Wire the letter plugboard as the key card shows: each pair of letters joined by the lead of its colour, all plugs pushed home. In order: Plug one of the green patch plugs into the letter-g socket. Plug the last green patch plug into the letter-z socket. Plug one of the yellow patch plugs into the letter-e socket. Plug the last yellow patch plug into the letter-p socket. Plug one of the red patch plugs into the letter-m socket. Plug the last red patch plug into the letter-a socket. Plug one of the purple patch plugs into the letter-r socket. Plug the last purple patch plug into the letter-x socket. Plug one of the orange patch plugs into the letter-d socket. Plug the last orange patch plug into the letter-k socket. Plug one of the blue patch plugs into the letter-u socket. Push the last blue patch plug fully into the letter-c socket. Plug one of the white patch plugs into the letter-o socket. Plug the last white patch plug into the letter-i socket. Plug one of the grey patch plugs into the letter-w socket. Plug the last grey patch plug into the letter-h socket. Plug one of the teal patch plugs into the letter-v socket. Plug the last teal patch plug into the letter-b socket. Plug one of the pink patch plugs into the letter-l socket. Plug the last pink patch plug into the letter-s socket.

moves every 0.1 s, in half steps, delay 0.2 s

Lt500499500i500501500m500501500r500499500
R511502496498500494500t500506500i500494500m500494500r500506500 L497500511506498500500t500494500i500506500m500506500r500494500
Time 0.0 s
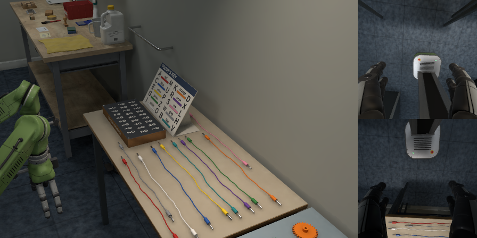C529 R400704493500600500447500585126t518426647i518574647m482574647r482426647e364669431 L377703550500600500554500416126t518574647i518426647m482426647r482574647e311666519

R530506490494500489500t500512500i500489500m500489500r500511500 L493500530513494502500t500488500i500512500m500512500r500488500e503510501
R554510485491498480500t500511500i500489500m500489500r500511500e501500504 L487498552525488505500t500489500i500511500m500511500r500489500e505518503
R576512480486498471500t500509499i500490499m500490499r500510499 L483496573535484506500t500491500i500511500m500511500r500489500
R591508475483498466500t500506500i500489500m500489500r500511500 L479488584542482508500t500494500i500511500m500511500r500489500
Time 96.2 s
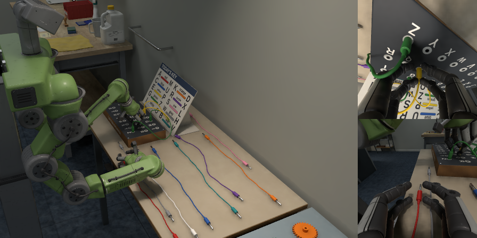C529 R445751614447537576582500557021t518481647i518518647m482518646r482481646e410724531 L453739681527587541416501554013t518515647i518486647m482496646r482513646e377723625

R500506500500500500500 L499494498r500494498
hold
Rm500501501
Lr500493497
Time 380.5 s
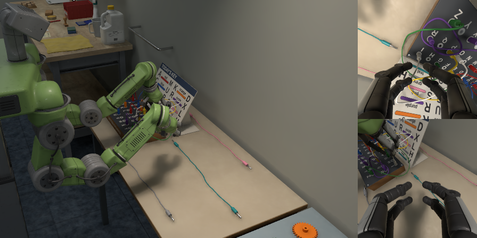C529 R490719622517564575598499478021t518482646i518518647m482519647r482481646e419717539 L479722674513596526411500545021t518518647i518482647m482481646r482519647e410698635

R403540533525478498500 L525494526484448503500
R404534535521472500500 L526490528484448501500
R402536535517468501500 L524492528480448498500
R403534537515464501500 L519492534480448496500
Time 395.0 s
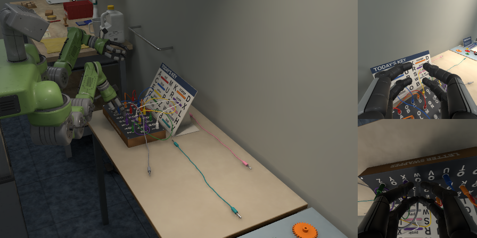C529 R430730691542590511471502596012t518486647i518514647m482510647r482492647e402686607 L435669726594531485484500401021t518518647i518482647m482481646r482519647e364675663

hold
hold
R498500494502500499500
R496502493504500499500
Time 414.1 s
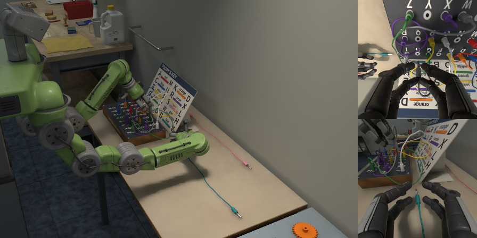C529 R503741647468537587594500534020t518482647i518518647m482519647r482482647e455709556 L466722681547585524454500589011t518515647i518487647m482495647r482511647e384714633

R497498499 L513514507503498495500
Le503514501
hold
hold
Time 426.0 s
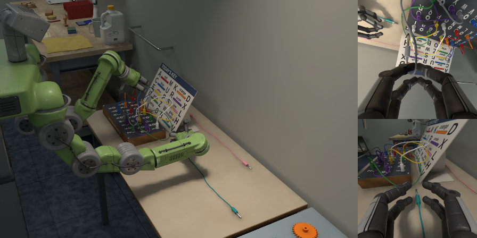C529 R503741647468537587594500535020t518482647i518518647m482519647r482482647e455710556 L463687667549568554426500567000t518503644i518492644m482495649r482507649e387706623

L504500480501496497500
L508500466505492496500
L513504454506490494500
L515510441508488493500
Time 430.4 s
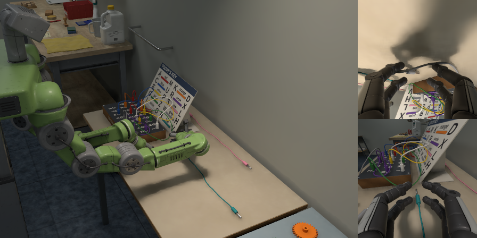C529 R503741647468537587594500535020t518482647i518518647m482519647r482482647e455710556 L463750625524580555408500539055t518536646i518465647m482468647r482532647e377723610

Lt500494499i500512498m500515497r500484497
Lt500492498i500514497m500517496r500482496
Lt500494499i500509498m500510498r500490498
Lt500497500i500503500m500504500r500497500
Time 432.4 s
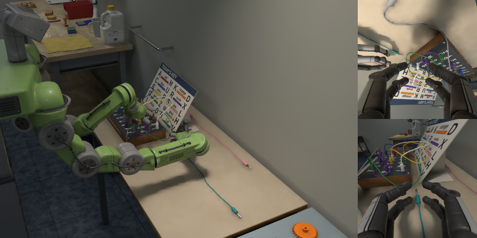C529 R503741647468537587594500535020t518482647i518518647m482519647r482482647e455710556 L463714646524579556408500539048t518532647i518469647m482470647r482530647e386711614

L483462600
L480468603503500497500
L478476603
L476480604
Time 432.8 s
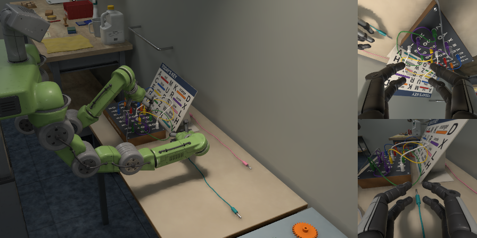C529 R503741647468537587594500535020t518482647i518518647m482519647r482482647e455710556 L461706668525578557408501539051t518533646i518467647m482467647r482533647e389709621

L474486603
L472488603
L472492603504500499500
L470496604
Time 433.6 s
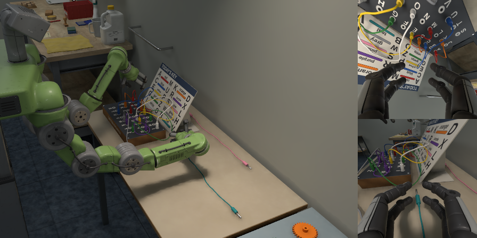C529 R503741647468537587594500534020t518482647i518518647m482519647r482482647e455710556 L449701713526577558408501540051t518533646i518467647m482467647r482533647e390706642

L481502552
L488502533
L492500515
hold
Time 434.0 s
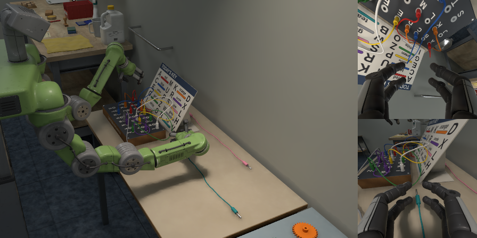C529 R503741647468537587594500535020t518482647i518518647m482519647r482482647e455710556 L445702726526577558408501540051t518533646i518467647m482467647r482533647e389705648

hold
hold
L499498498
R497496499497498499500t500498500i500502500m500502500r500498500
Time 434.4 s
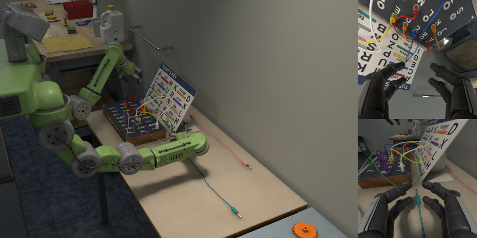C529 R503741647468537587594500535020t518482647i518518647m482519647r482482647e455710556 L445702727526577559408501539051t518533646i518467647m482467647r482533647e389705649

R500488500493492498500t500496500i500504500m500503500r500496500
R500482500487486493500
R500482500478478490500r500498500
R499490498470474484500
R495502491464472480500
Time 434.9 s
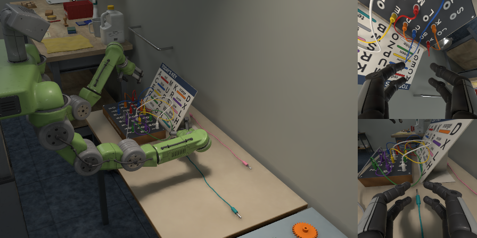C529 R503739647463544582591500542027t518478647i518522647m482521647r482478647e460702560 L445702727526577559408501539051t518533646i518467647m482467647r482533647e389705649

R488520481461472477500
R477524474464470472500
R466524467466466471500
R456518461471462474500
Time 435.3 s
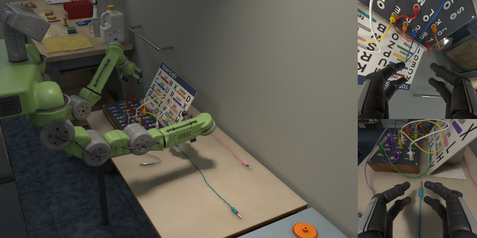C529 R502742645457569558580500560028t518478647i518522647m482522647r482478647e463692567 L445702727526577559408501539051t518533646i518467647m482467647r482533647e389705649

R449512459475460474500
R447506458479458473500
R444500457481454474500
R442496457486452475500
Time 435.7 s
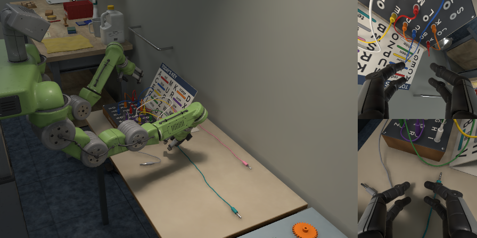C529 R493746636460587531561499580028t518478647i518522647m482522647r482478647e455694570 L445702727526577559408501539051t518533646i518467647m482467647r482533647e389705649

R441492458488452476500
R441490458491452478500
R442488457491450478500e439494480 Le512514511
R444488457493450479500e437490474
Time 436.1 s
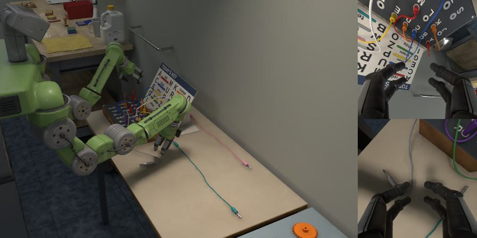C529 R482745627472595510530499595028t518478647i518522647m482522647r482478647e442698567 L445702727526577559408501539051t518533646i518467647m482467647r482533647e389705649

R446488461496452480500
R453492465498456482500
R464498472501462485500
R475504481501472489500
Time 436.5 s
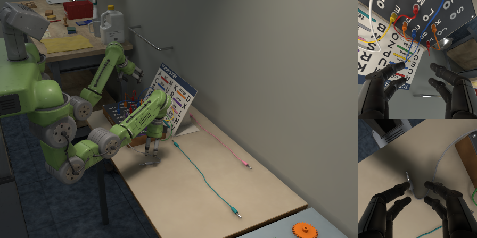C529 R471743618487599499495500600028t518478647i518522647m482522647r482478647e429699560 L445702727526577559408501540051t518533646i518467647m482467647r482533647e390707650

R486508488500482494500
R492506494
R497502497499498498500
hold
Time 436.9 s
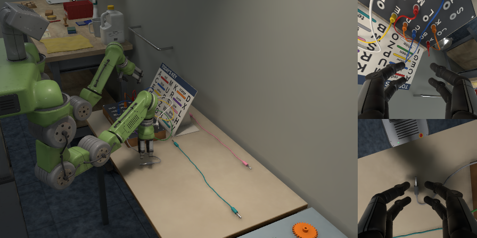C529 R466744615495600498477500597028t518478647i518522647m482522647r482478647e424703557 L445702727526577559408501539051t518533646i518467647m482467647r482533647e390707650

hold
hold
hold
hold
R501498496
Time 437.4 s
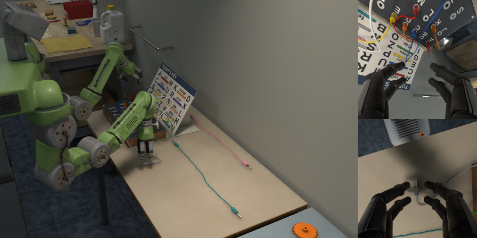C529 R466744615496600498476501597028t518478647i518522647m482522647r482478647e424703557 L445702727526577559408501539051t518533646i518467647m482467647r482533647e390707650

hold
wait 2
R499512496
R502524493
R503532491
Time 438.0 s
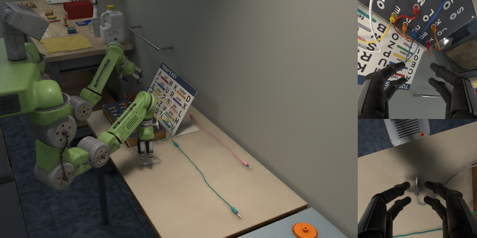C529 R467744614496600498476501597028t518478647i518522647m482522647r482478647e424704557 L445702727526577559408501539051t518533646i518467647m482467647r482533647e390707650

R502534493
R501530496
R501520496
R499514496
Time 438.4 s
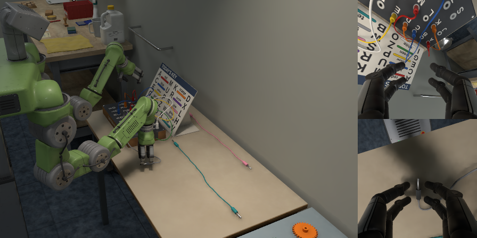C529 R467751613495600498476501597028t518478647i518522647m482522647r482478647e424709556 L445702727526577559408501539051t518533646i518467647m482467647r482533647e390707650

R499508496
R499504498
hold
hold
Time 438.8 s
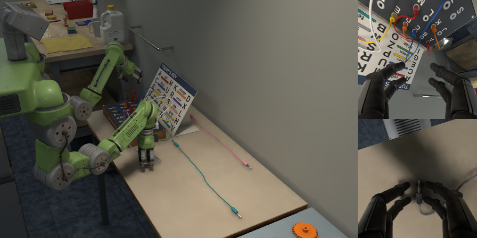C529 R467754613496600498476501597028t518478647i518522647m482522647r482478647e423710556 L445702727526577559408501539051t518533646i518467647m482467647r482533647e390707650

hold
Rt500506500i500495500m500494500r500505500
hold
Rt500506500i500495500m500494500r500505500
Rt500506500i500495500m500494500r500505500
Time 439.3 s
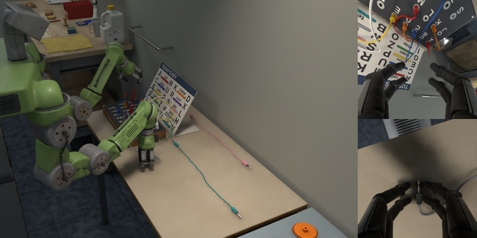C529 R467754613496600498476501597020t518482647i518519647m482518647r482481647e423710556 L445702727526577559408501539051t518533646i518467647m482467647r482533647e390707650

Rt500506500i500495500m500494500r500505500
Rt500506500i500495500m500494500r500505500
Rt500506500i500494500m500494500r500505500
Rt500506500i500494500m500499500r500501500
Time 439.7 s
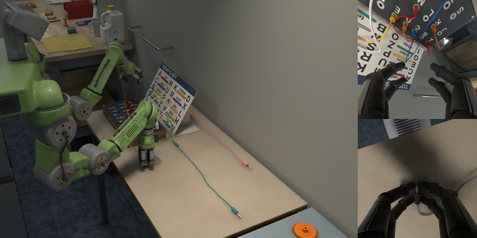C529 R467754613496600498476501597008t518490647i518513647m482512647r482486647e423710556 L445702727526577559408501539051t518533646i518467647m482467647r482533647e390707650

Ri500494500m500499499
Rt500500499i500494499r500500499
Rt500506497i500493496m500488495r500510496
Rt500507497i500494496m500487495r500512496
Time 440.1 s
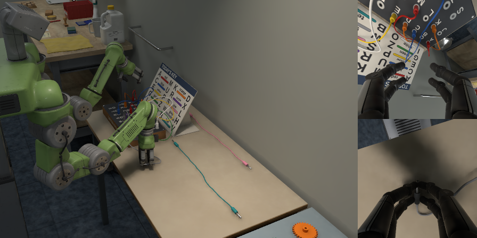C529 R467754613496600498476501597000t518494647i518507647m482512648r482486647e423710556 L445702727526577559408501539051t518533646i518467647m482467647r482533647e390707650

Ri500495497r500511497
hold
hold
R499498496502492499500r500510496
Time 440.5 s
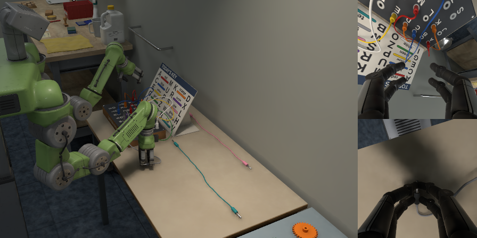C529 R467754613496600498476501597000t518496646i518507646m482510647r482488647e424710556 L445702727526577559408501539051t518533646i518467647m482467647r482533647e390707650

R499494492502484499500
R498492488500476500500e496492493 Le501502502
R499490484499468498500e494486489 Le503504501
R497494476501458497500
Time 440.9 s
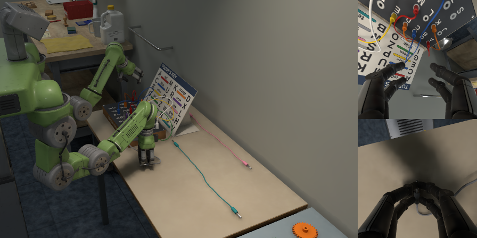C529 R467753612496600498466500594000t518496647i518507646m482507646r482491646e423710555 L445702727526577559408501539051t518533646i518467647m482467647r482533647e390707650

R497494471502450499500
R499494471500448500500
R500494473499448498500t500507497i500491496m500493497r500507497
R500496473501448497500i500490496m500492497r500508497
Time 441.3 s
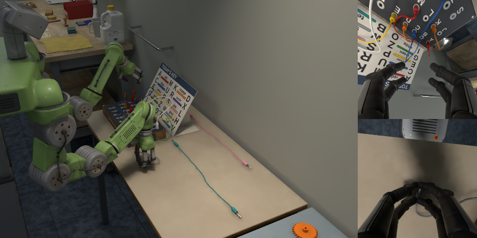C529 R467752607498600498436500577000t518496647i518507646m482505645r482492645e421710551 L445702727526577559408501539051t518533646i518467647m482467647r482533647e390707650

R501498470502448499500t500508496i500489495m500490496r500510496
R500498468500450500500t500509495i500487494m500489495r500511495
R501498470500450500500t500510495i500486493m500488494r500512494
R503500470500448500500t500511495i500484493m500487494r500513494
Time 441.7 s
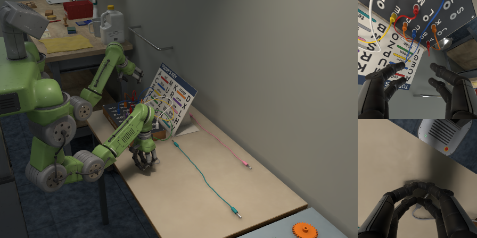C529 R467751601500600498412500547000t518496646i518507646m482504645r482492645e419713547 L445702727526577559408501539051t518533646i518467647m482467647r482533647e390707650

R503502470500448500500t500512494i500483492m500486493r500515493
R502502468500448500500i500482491m500485492r500516492
R504502465502448499500t500513493i500481490m500483491r500517491
R507504462502448499500t500514492i500480489m500482490r500518490
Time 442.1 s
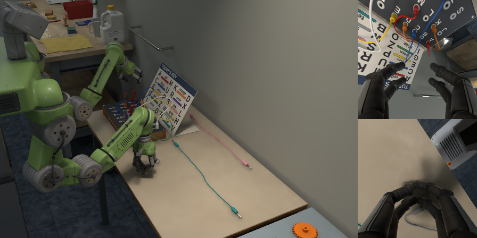C529 R468752595500600499400500509000t518496646i518507646m482504645r482493645e417716544 L445702727526577559408501539051t518533646i518467647m482467647r482533647e390707650

R507506462500452500500
R506506465498464501500r500518491
R505506471500476500500
R505506477500486500500
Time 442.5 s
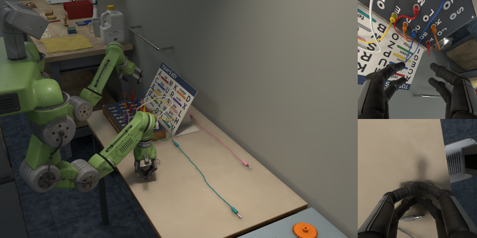C529 R470753587500600500403500475000t518497646i518507646m482504645r482493645e415718540 L445702727526577559408501539051t518533646i518467647m482467647r482533647e390707650

R503504484
R501502491
R499500496
hold
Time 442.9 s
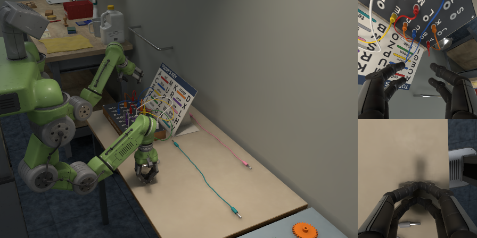C529 R471754584500600500405500469000t518497646i518507646m482503645r482493645e415719539 L445702727526577559408501539051t518533646i518467647m482467647r482533647e390707650

hold
Rt500511494i500483491m500485492r500515492
Rt500499497i500495496m500498497r500504497
Rt500486500i500510500m500513501r500490501
Rt500483501i500516502m500518502r500485502
Ri500515502r500487502
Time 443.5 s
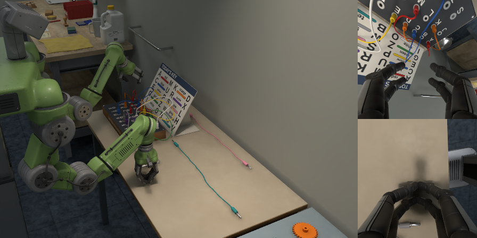C529 R470754584500600500405500469000t518492645i518507644m482506644r482491645e415719539 L445702727526577559408501539051t518533646i518467647m482467647r482533647e390707650

Ri500508501
hold
hold
R497494499500504500500
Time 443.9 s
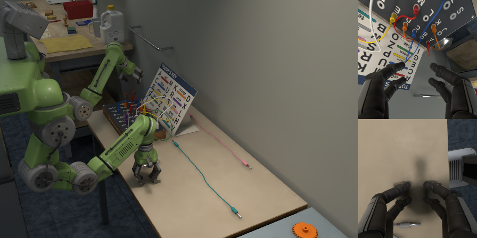C529 R471754584500600500405500469027t518478647i518521646m482521647r482479647e415719539 L445702727526577559408501539051t518533646i518467647m482467647r482533647e390707650

R496484501500516500500
R495476506500530500500
R494474514499542498500
R492476521499550498500
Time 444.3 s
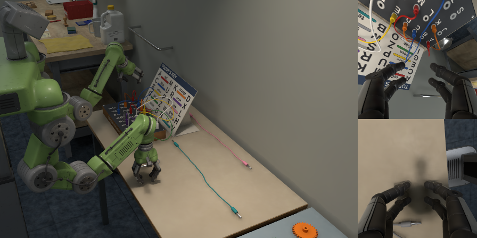C529 R470752584500600500403500477027t518478647i518522646m482522647r482478647e415716539 L445702727526577559408501539051t518533646i518467647m482467647r482533647e390707650

R491480524500554500500
R493484525500554500500
R495486529500552500500
R493490532500552500500
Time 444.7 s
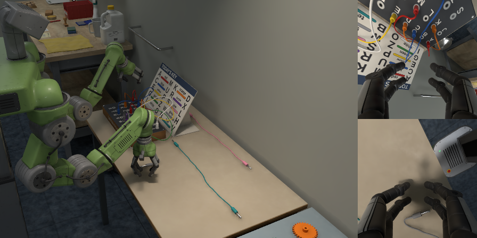C529 R469747589501600499401501515027t518478647i518522646m482522647r482478647e415710541 L445702727526577559408501539051t518533646i518467647m482467647r482533647e390707650

R493492532500552500500
R495494531500552500500
R496498533501552502500e512488519
R494502535501554502500e514496525
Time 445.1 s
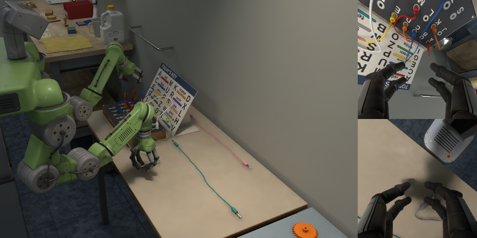C529 R468745596500600498414501552027t518478647i518522646m482522647r482478647e417705545 L445702727526577559408501539051t518533646i518467647m482467647r482533647e390707650

R497504537500554500500e514498525
R497514537500552500500
R496528535501550502500
R498534528502540499500
